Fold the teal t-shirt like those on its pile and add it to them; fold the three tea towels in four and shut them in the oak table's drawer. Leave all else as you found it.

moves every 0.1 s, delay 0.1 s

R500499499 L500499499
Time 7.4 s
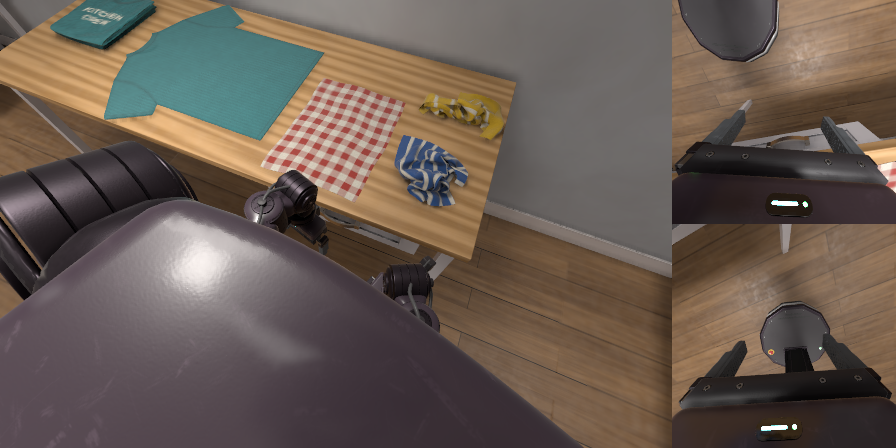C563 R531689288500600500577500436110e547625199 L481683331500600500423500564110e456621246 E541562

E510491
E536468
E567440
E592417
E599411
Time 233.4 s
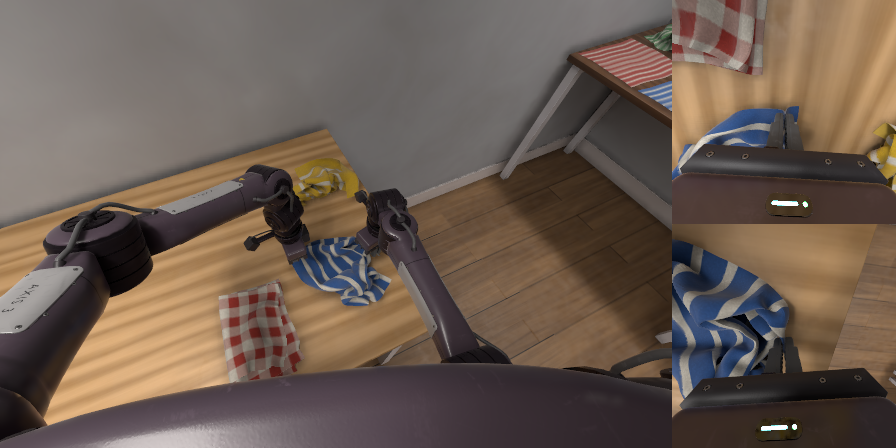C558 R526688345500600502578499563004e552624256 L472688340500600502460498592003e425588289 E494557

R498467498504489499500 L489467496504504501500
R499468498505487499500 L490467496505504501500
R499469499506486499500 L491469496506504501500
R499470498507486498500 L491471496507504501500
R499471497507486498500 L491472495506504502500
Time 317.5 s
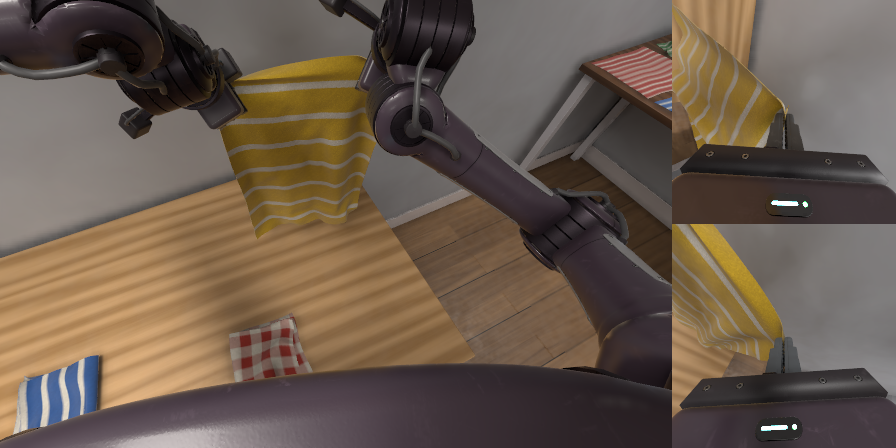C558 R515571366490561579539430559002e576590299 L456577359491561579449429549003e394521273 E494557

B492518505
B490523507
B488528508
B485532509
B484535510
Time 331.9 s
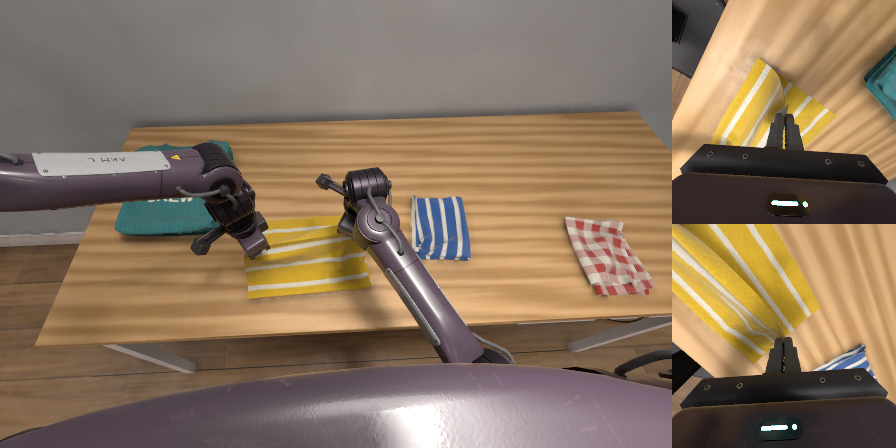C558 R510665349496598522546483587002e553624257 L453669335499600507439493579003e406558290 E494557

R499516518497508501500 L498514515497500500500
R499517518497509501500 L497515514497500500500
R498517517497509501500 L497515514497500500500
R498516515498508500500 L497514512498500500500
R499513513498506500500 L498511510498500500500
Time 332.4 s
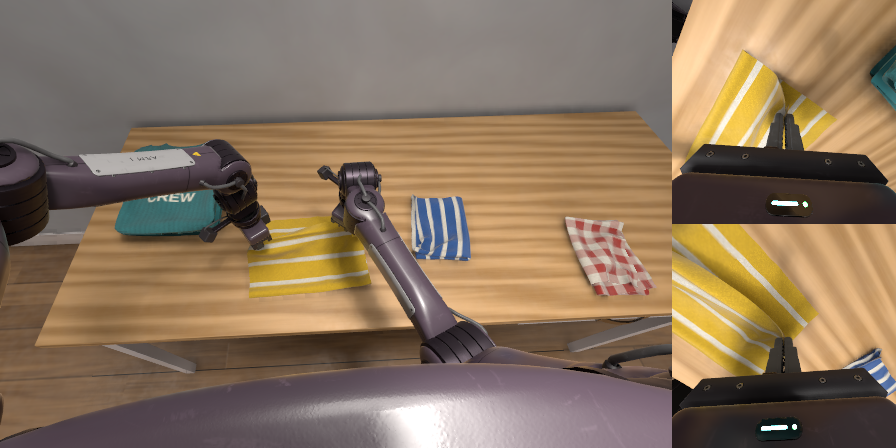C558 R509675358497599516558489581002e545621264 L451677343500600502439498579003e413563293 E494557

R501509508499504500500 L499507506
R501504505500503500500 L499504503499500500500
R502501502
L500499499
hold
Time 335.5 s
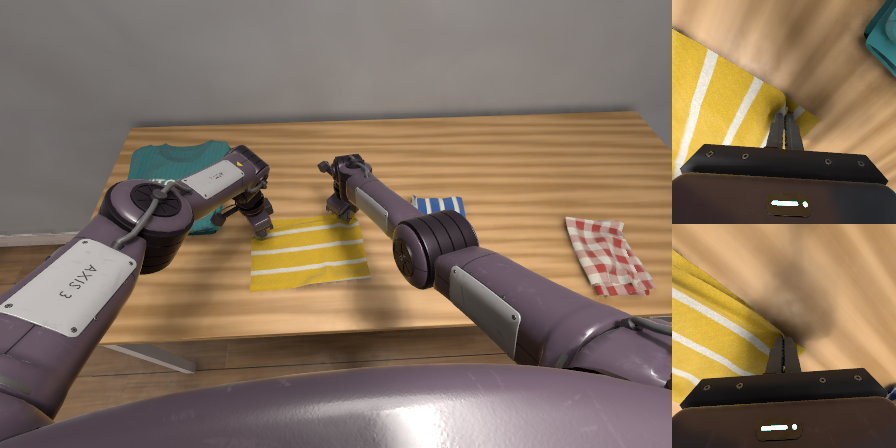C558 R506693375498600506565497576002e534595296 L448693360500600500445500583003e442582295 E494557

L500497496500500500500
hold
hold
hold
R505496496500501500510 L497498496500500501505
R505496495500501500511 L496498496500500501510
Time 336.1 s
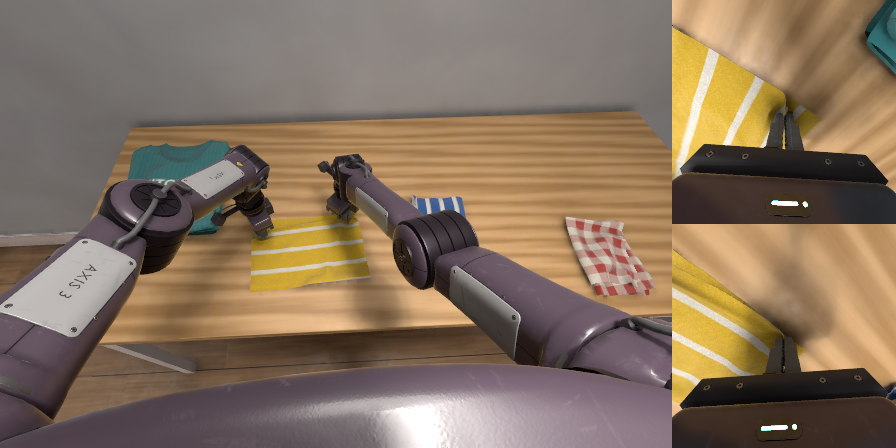C558 R506693375498600505565497576002e534596295 L448693360500600500445500583003e443582295 E494557

R505497494501500499500 L496497496
R504496495501500499518 L496496497500499501516
R503496495
R502497495500500499508 L501497496500500500507
R502497495 L501497496
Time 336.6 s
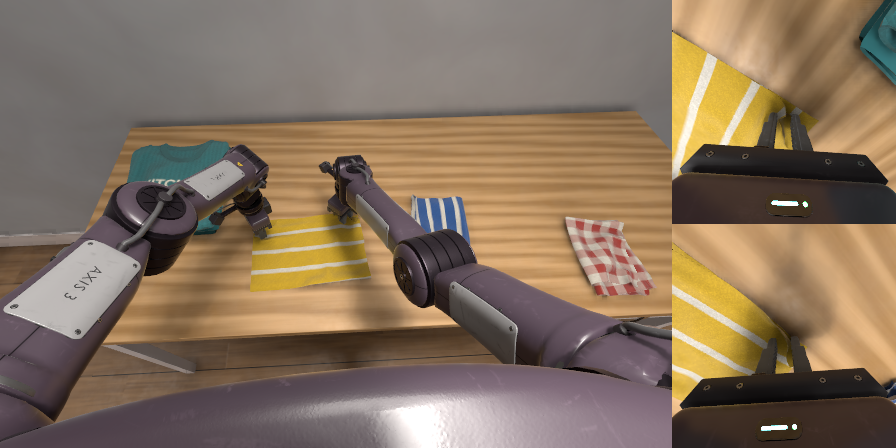C558 R507693373499600506565496576026e535600291 L447693360500600500444500583025e444583295 E494557

R502497495 L500497497501500500500
R505498497501501500500 L499497500
R509498501502501500500 L496497503502500501500
R514497504503501501500 L495497507505500501500
R519498506505502501500 L492498510507500501500
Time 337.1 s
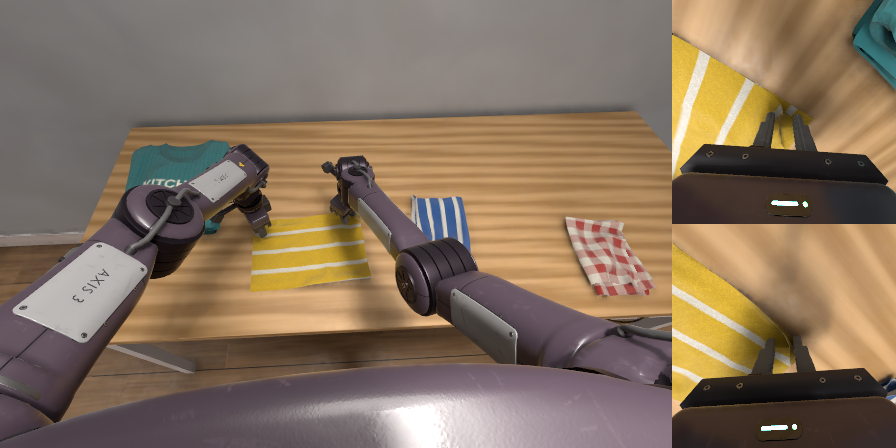C558 R511692374499600508566494575026e536604289 L445693363499600504444496583026e445583294 E494557

R520498507506503500500 L491498512507500501500
R518497507506503500500 L492496511507500501500
R514488505 L495487508505500500500
R510479503 L495477505
R505474501502500500500 L497473501
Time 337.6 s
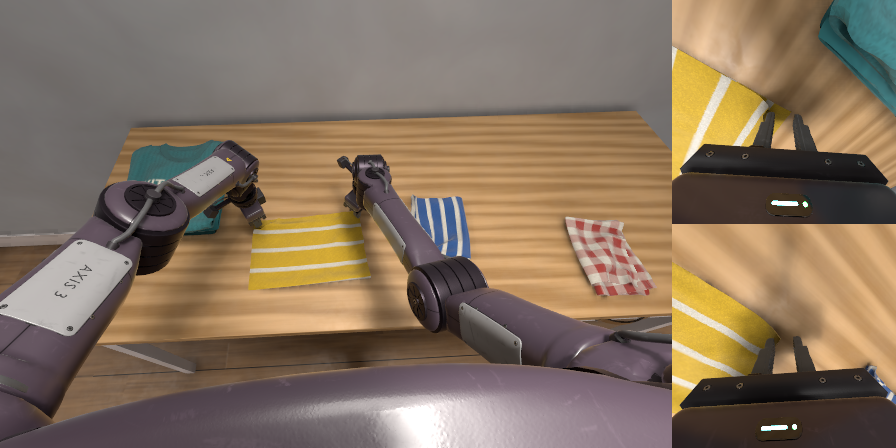C558 R519687379499599516569489572026e541609284 L441688371498599513444488582026e439580296 E494557

R503473499503500500500 L498472498
R502473497503500500500 L500471496
R501474496504500500500 L501472495
R500477495504500501500 L502476494
R500480495503500501500 L502480494500500500500e491485500
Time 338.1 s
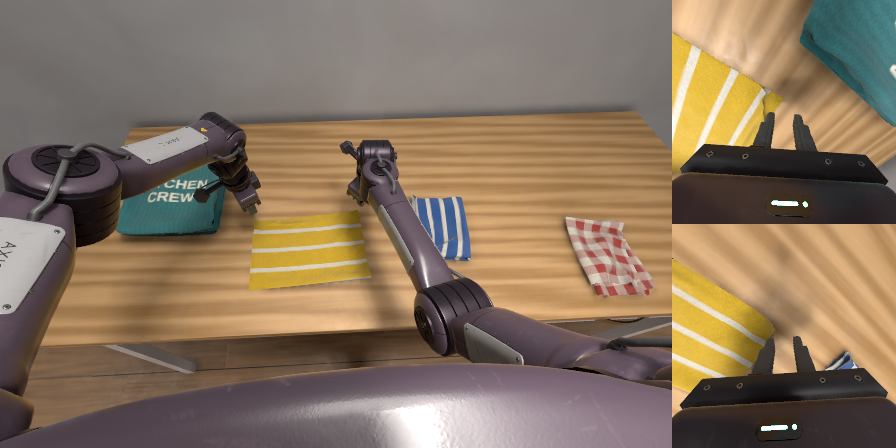C558 R520675378498598522569485571026e543614279 L441675371498599514444487582026e427570297 E494557

R501486497502500500500 L502485495
R501491498 L501491496
L501496497
hold
hold
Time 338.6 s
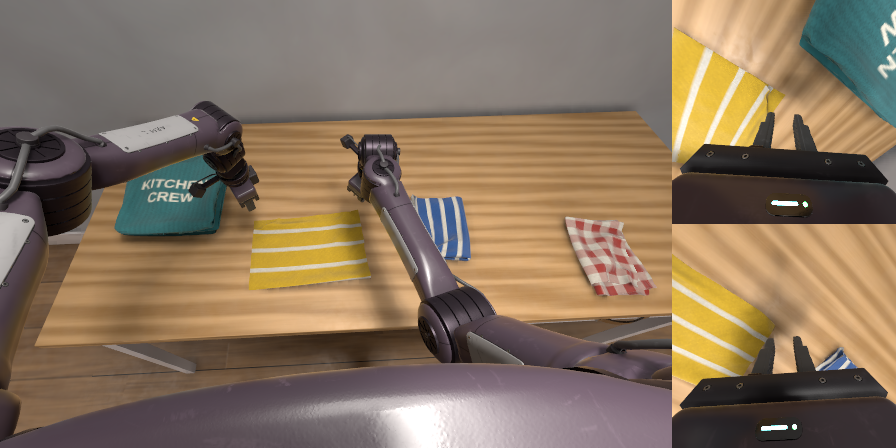C558 R520669377498597524569484571026e545616276 L442670369498599514444488582026e423564297 E494557

hold
R500499495 L502499497500502500500
R499499492500500501500 L504499496500505500500
R499500488 L508500493499508501500
R498500483500501502500 L511500491499511501500
R497501478500501503500 L514500490499514501500
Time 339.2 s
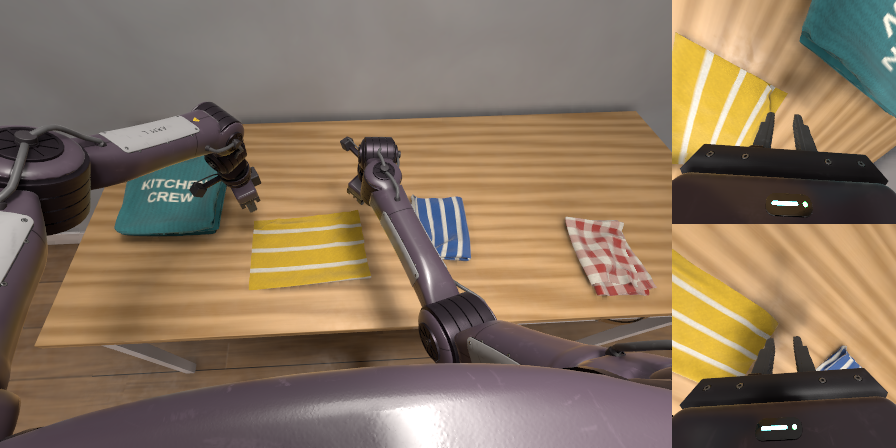C558 R519669374497597524569484571026e545617273 L444670368498599513450488586026e423564297 E494557

R496501476499500503503 L515500489498516501503
R495501475499500502500 L517501489498516501500
R496501476499501502500 L516501489498516501500
R496502476499501502500 L516501489498517501500
R496502475499500503503 L517500489498517501500
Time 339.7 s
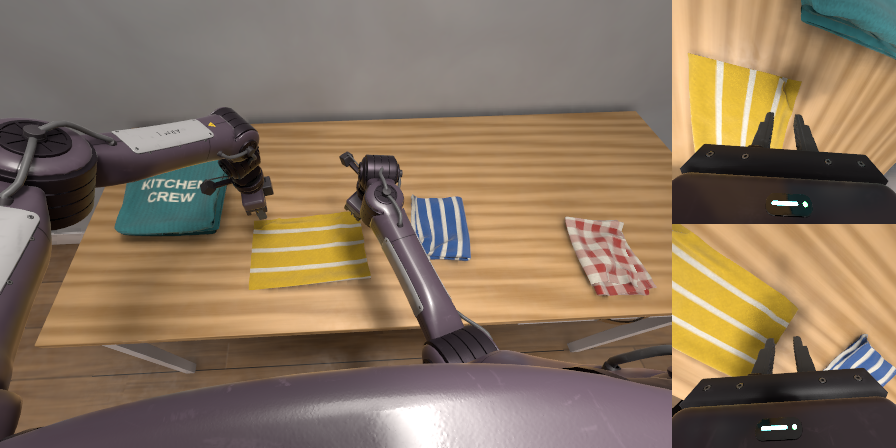C558 R517670361493597523571489570029e546623260 L453671363500600509481491598029e425562298 E494557

R496501475499500503500 L516500489498516501500
R496501476499500502500 L516501489498516501500
R496501476499501502500 L517501489498517501500
R496502476499501503500 L516501489498516501503
R495502475499500503500 L516501489498516501500
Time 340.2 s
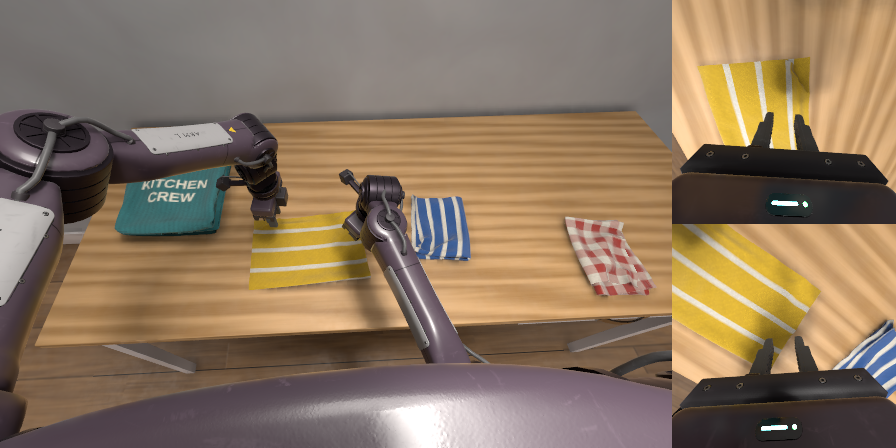C558 R514671348488597522572494569030e547625248 L462672358500600505514495599029e430561300 E494557

R495501475499500502503 L516501489498517501504
R495501476499501502500 L516501489498516501500
R496501476499501503504 L516500489498516501500e512505501
R496501475499500503500 L516500490499517501500
R496502475499500502500 L515501489498516501500
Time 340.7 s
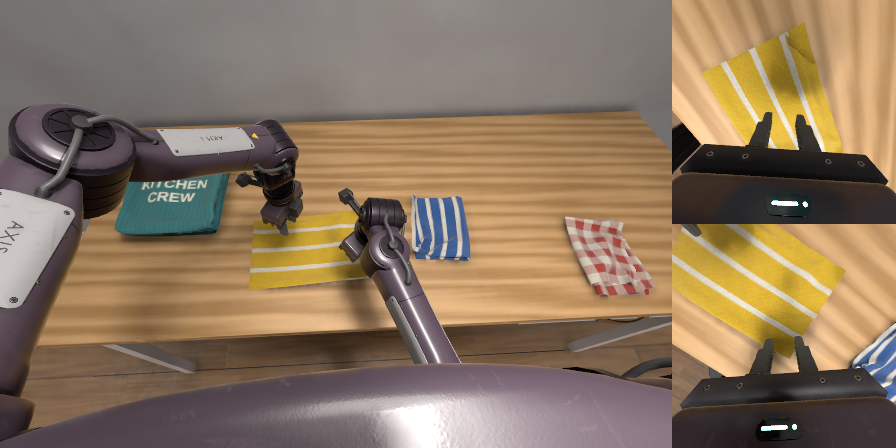C558 R512672334483597520573499569034e548626236 L471673353500600501544499590033e436561301 E494557

R495502476499500502500 L516501489498516501503
R495501477499501502500 L516501490498516501500e514506500
R496501478499501502500 L515501490498515501500e512507499
R497501481500500502500 L512501491499512501500
R497500486500500502500 L508500494500509501500
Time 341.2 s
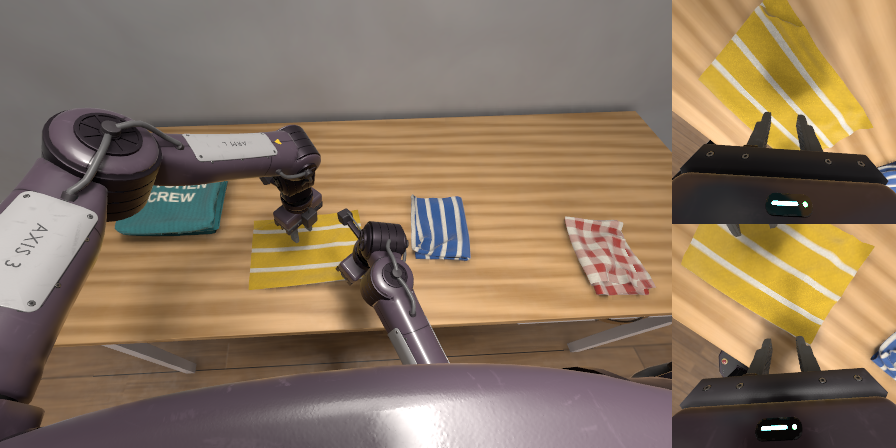C558 R509674322479596518573503568034e548625225 L480674348498600498569503572036e442562301 E494557

R498500491 L504499496500505500500
L502499498499502500500
hold
hold
hold
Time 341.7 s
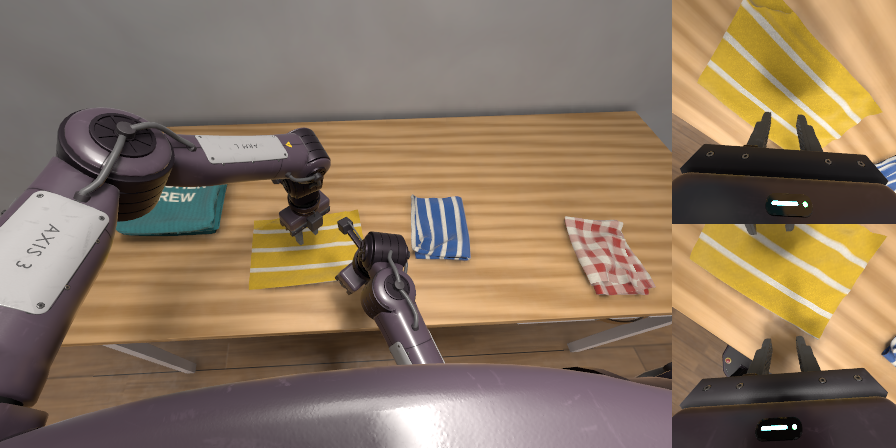C558 R509674319478596518573504568034e548624223 L482674347497600497574504567036e444562301 E494557

hold
hold
hold
R499500499 L499499499
hold
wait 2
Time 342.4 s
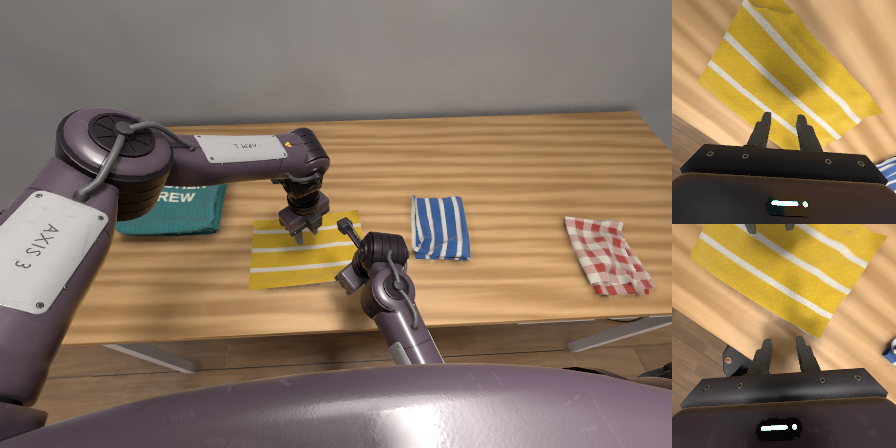C558 R509674319478596518573504568034e548624223 L481674347497600497574504568036e443562301 E494557

B501502497
B504507488
B508515475
B512524463
L497500500 B516531452
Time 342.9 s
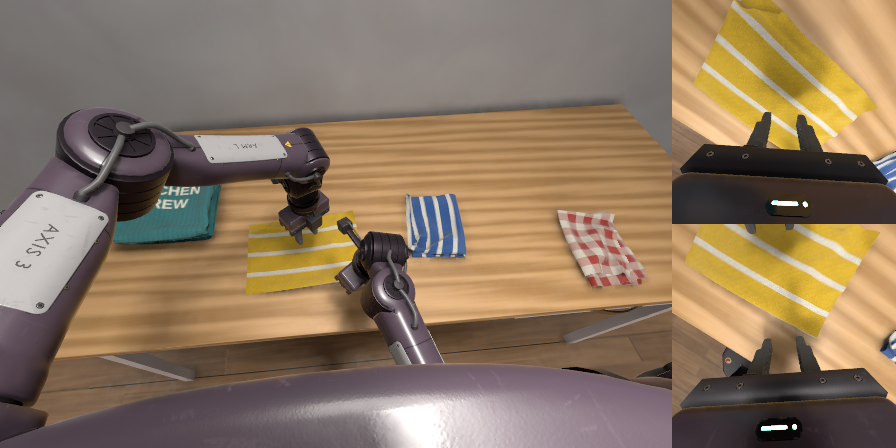C558 R508674320478596518573504568034e547624224 L481674347496600497574504568036e442562302 E494557

B520536443
B523540435
B525543430
B526544427
B526544426
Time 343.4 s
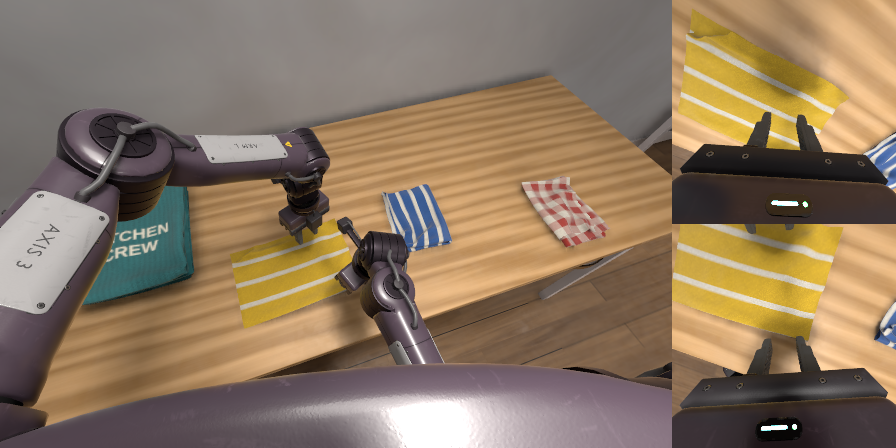C558 R509674320478596518573504568034e548624224 L482674347497600497574504568036e444562302 E494557

B525544427
B524542432
B522537439
B518532447
B514527457
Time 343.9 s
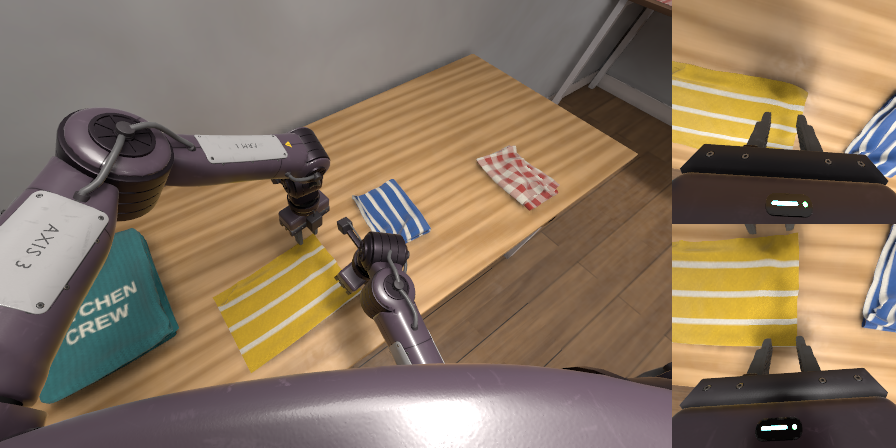C558 R509674319478596518573503568034e551624224 L482674347497600497574504568036e445562300 E494557

B510520468
B506512480
hold
hold
B500500500
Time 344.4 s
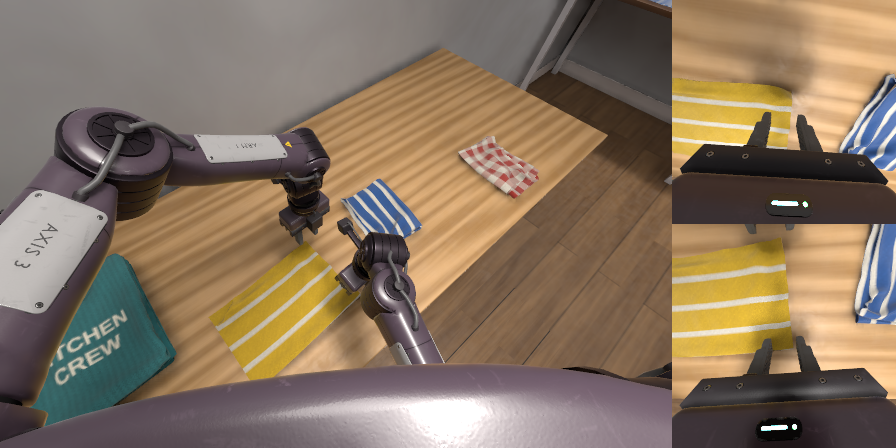C558 R509674319478596518573504568034e549624223 L482674347497600497574504568036e444562301 E494557

hold
hold
Re502501502
R499501499 L499501499
R500504499 L500503498
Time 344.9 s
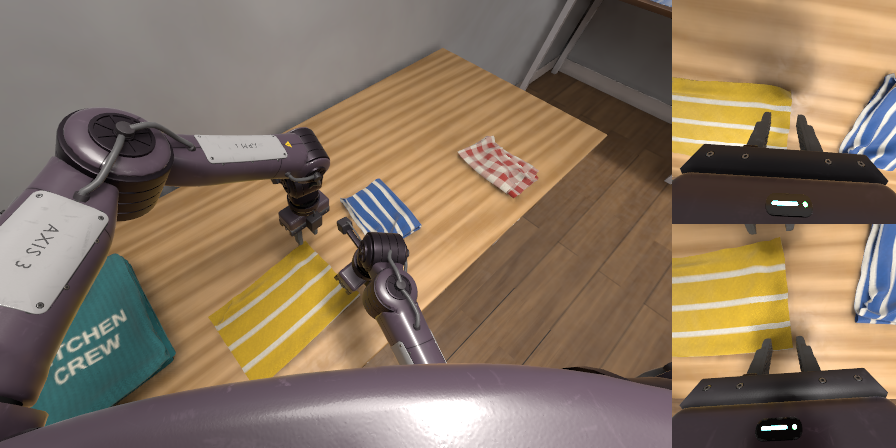C558 R509674319478596518573503568034e549624223 L481674347497600497574504568036e444562301 E494557

R499509499 L501509498
R499515500 L500517499e508519496
R499520501 L500523499e510524494
R498523500e494500503 L500524499e511524494
R499523500e499501504 L500524498e512524493
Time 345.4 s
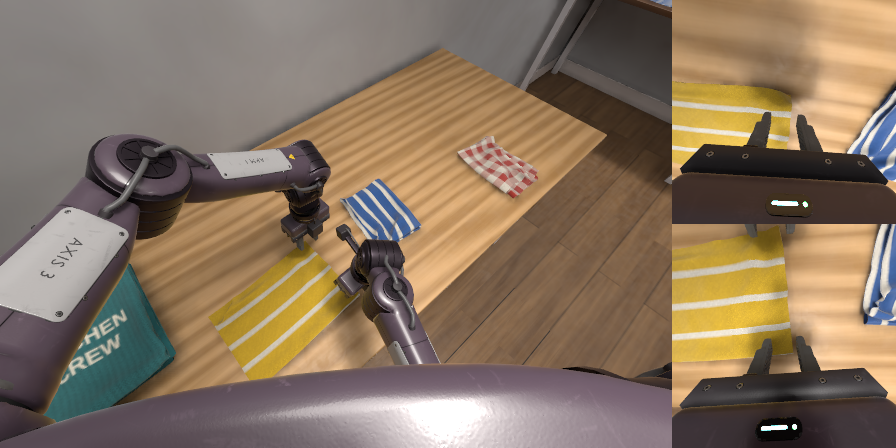C558 R508684320478596518573504568034e546624223 L482684347497600497574504568036e447571299 E494557

R500523499500500500500e501501505 L499524498e515524491
R500520499e502501506 L500520498
R500513499e502501505 L500513499
R500507499e501501504 L500507499
Re500501503
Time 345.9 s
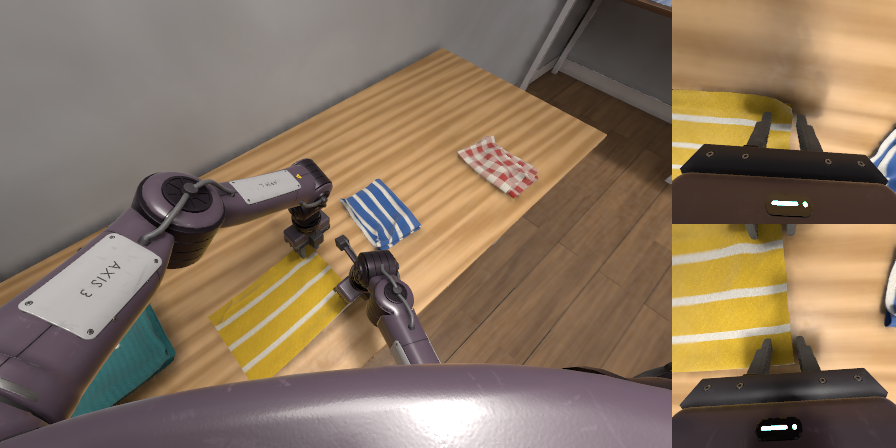C558 R508693320478596518573504568034e547624225 L481694347497600497574504568036e453580296 E494557

hold
hold
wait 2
R500500499 L499500498
R499502499 L499500498500499499500
R499503500 L500500498
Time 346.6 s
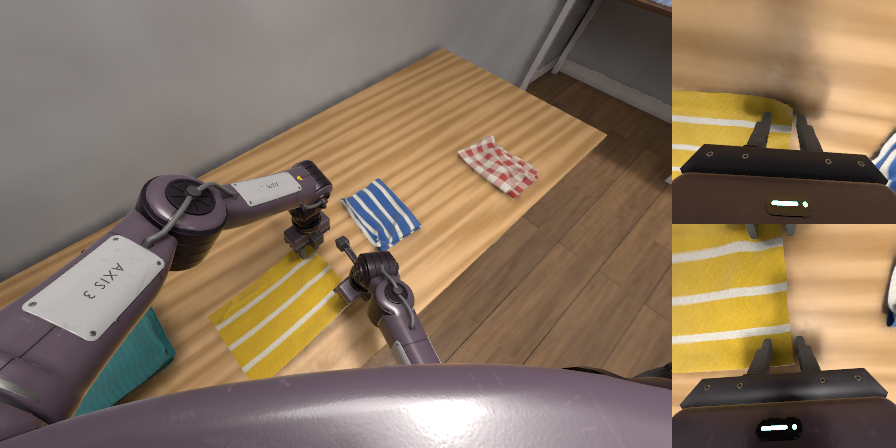C558 R508694320478596518573504568034e547625225 L481694347497600497573504568036e453580296 E494557

R499502500500499500500 L500501498
R499502500 L500501498
R499503499 L499501498
R500503499 L499502498
R500503499500500500497 L499502498500500500495
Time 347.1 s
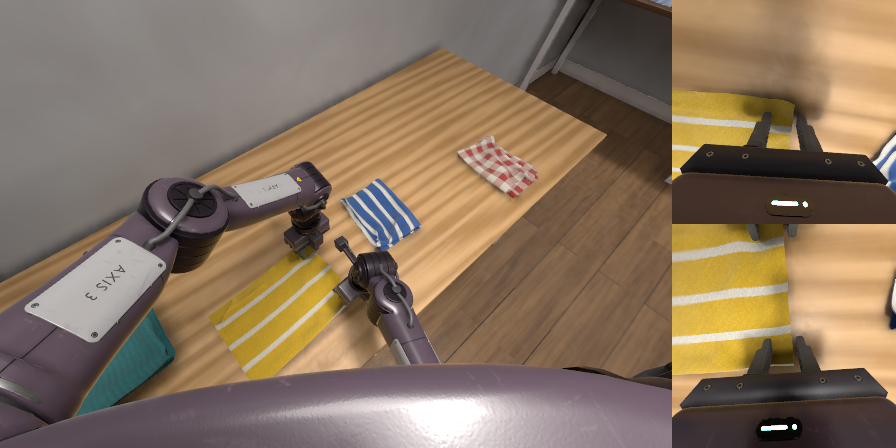C558 R507694321478596518572504569034e547625226 L481695347498600497573504568036e454581296 E494557

hold
R499503499500500499493 L499501498500500500491
R499503498 L498502497
R498503497500500500489 L497502497500500500486
L498501497
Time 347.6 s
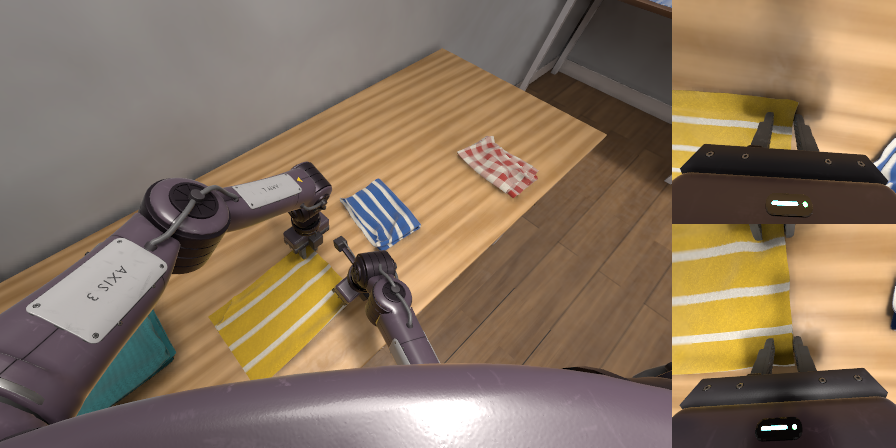C558 R507694321478596518572504569024e547625226 L481695347497600497573504568023e454581296 E494557

R499503498499500500493 L498502497500500500495
R499503497 L498502497
R499504497499500500497 L497502496499500501493
R499504496 L497502495
R499503496499500501495 L497502495499500501497
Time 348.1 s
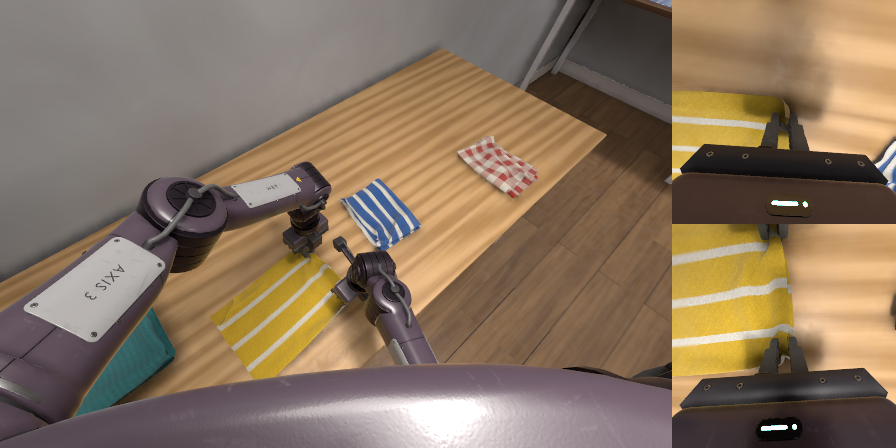C558 R506694320477596517573506569014e546625226 L480695347496600497573505568012e453581296 E494557

R498504496
R499504497499500501500 L497501496499500501497
R498504496498500501497 L496502495498500502500
R498504495 L497502496498500502495
R498504496498500501500 L497502496
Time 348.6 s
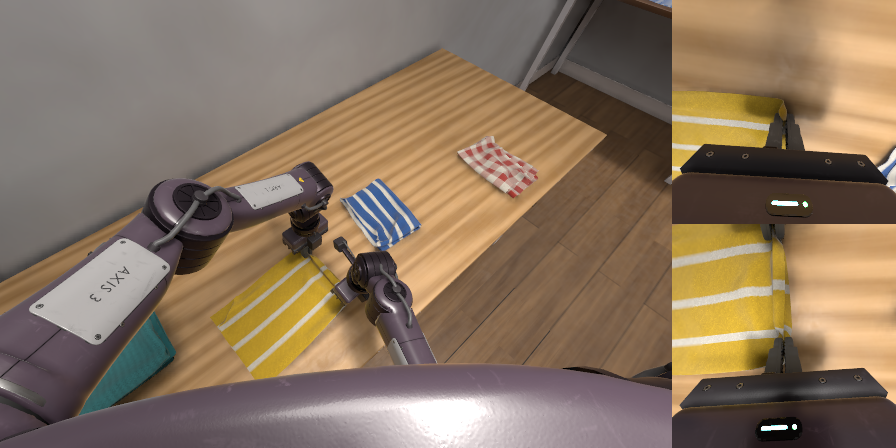C558 R505694319475596515572508569003e544624225 L480695346494600494573508568002e456582296 E494557

R500500500500500500500 L500499499501500499500
hold
R499500499500500500500 L500499499501500499500
hold
L499500499500500500500
R499500498
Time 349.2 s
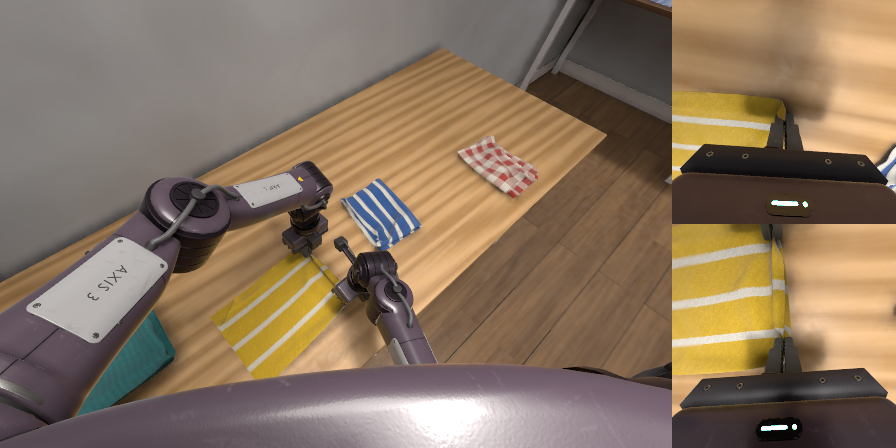C558 R506694319475596515572508569003e544624225 L480694346495600495573507568002e455581296 E494557

hold
Re507502504
Re517504507
Re522504510
Re522503513
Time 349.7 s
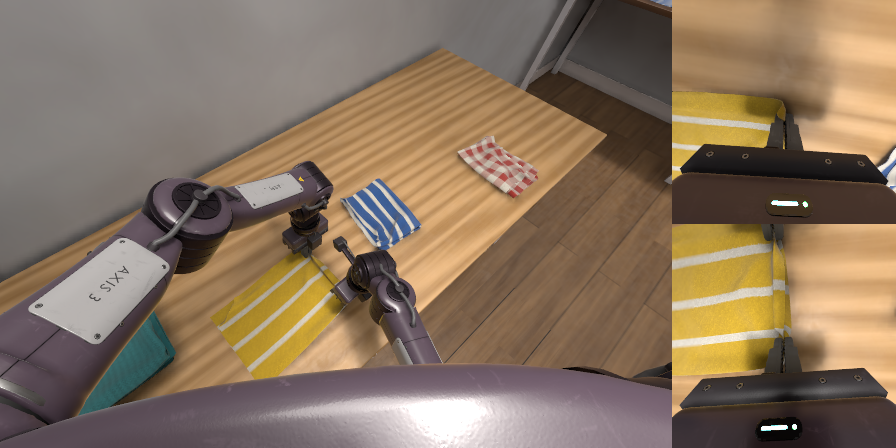C558 R505694319475596515572508569003e548625226 L480694346494600495573508568002e455581296 E494557

Re522503515
Re523502517
Re523501519
Re523500521
Re524499524
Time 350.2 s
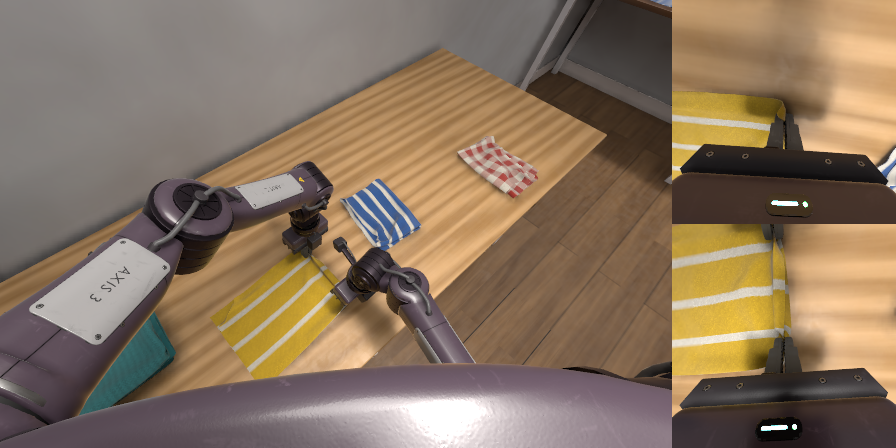C558 R505694319475596516572507569003e565626236 L480695346494600495573508568002e455581295 E494557

Re524497527
R499500499e524494529
Re524492531
Re523490532
Re522487533
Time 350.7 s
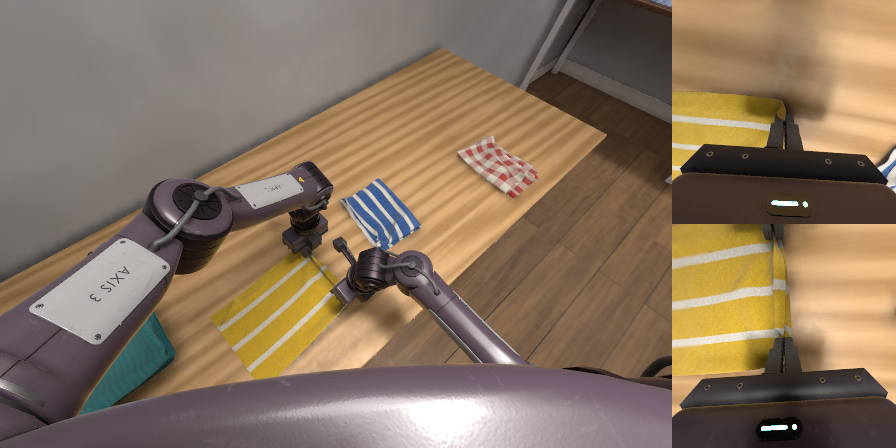C558 R505694319475596516572507569003e576623248 L480695346494600495573508568002e455581295 E494557

Re520485534
R500500499e513488525
Re504495511
hold
hold
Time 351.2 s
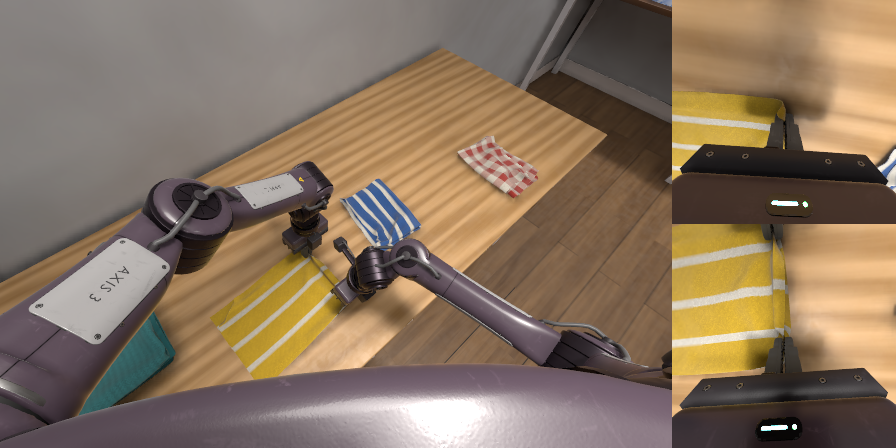C558 R505694319475596516572508569003e585617261 L480695345494600495573508568002e455581295 E494557

R498498498 L498498497
R497495496501500499500 L497494496501500499500
R495489495502500497500 L494489494503500497500
R492484493502500497500 L491484492504500496500
R489481490503501497500 L489481490503500496500
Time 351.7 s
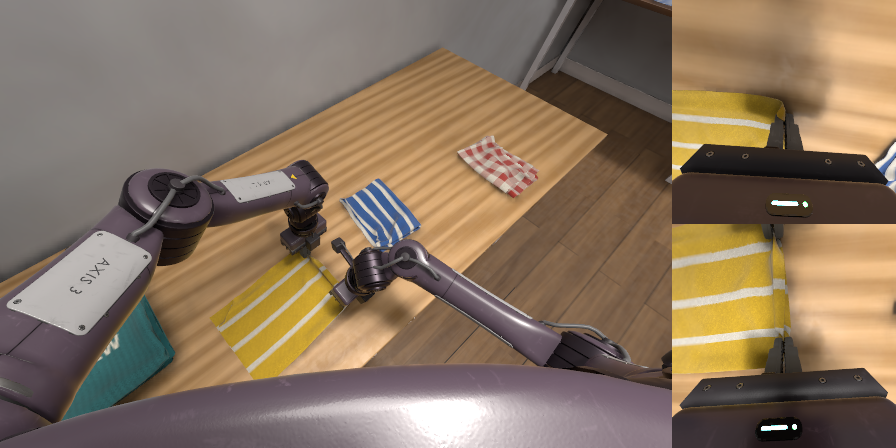C558 R504692318477596517573506569003e585618261 L478692344496600497573505568002e446578297 E494557

R488480489503501496500 L489480489503500495500
R488480488 L488480488503500496500
R487481488 L487481488502500498500
R487483487 L487482488501500498500
R486483486 L486483486501500498500
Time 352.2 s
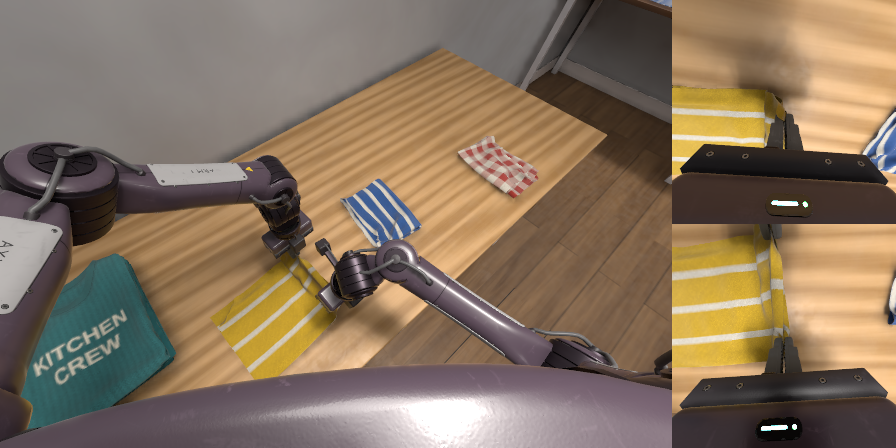C558 R499681312481596520573500568003e581620259 L473682339503600503573496568002e425568297 E494557

R486483485 L485483485502500498500
R485484484 L485483486
R484483485 L485483486501500499500
R484483485 L485484486501500499500
R485485485e474506480 L484486484501500499500
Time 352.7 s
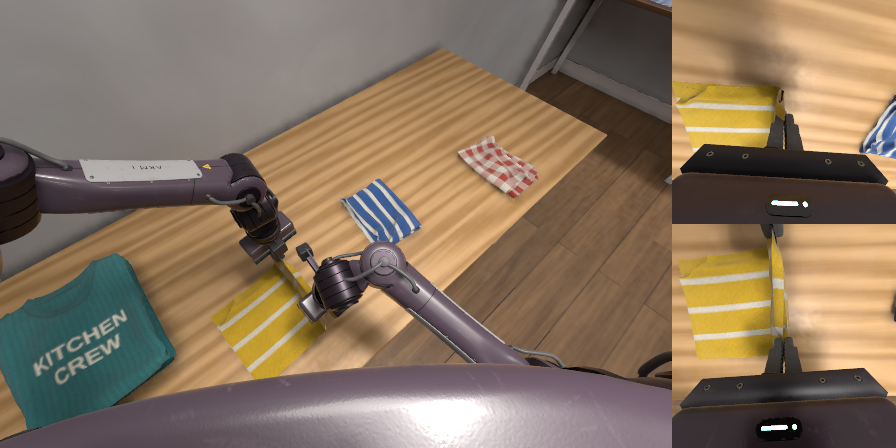C558 R489671304481596520573500568003e568625250 L464672331506600506573492568002e407560291 E494557

R485488484e479504482 L484488484501500499500
R484492483e486502492 L484492484
R484496484e492501501 L484496485501500499500
R484501484e499500510 L484501485501500498500
R484506484e504498517 L484507485501500498500
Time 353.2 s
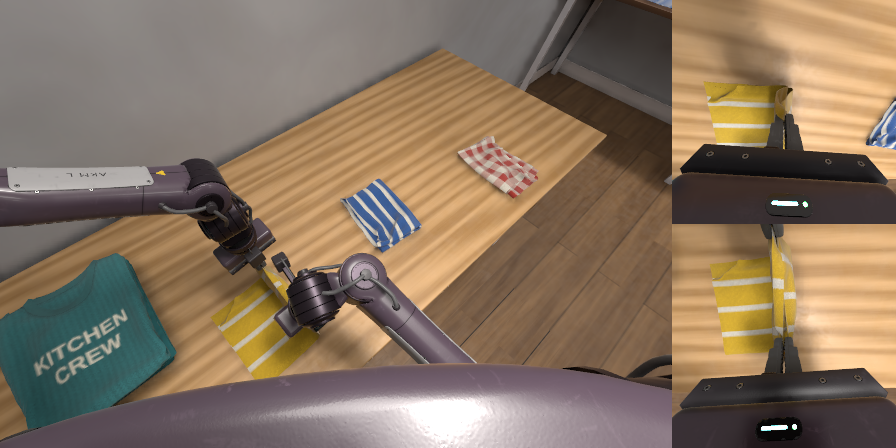C558 R481666296481596520573500568003e562626246 L456667323508599508573489568002e398558285 E494557

R484511483e505497521 L484511484501500499500
R484513483 L484512484502500499500
R485513483 L485513485e487501487
R485513483 L485513485501500499500e491503489
R487514484 L486514486e489508486
